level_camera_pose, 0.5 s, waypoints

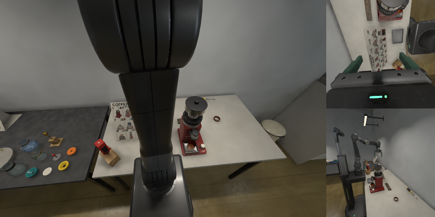R -18 347 515, 0 100 0, 9 0 -100, 110. Base. Camera 817, 0 72 69, 100 0 0
R496587379500600500509500400110 B500500500

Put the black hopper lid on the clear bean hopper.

R493587379500600500509500400110
